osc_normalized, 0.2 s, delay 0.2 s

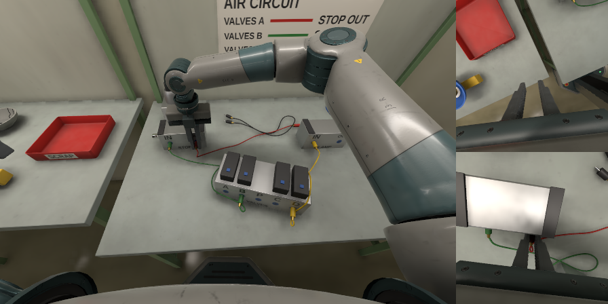R 548 128 846, -1 -1 -100, 11 -99 0, 12. L 344 477 1058, 0 0 -100, -24 -97 0, 29. Base. Camera 130 4 1320, 63 1 -77, 2 -100 0

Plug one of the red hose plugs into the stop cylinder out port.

[0.012, 0.003, -0.007, 0.000, 0.000, 0.000, 1.00, 0.002, 0.001, -0.001, 0.000, 0.000, 0.000, 0.54, -0.002, -0.001, 0.000]
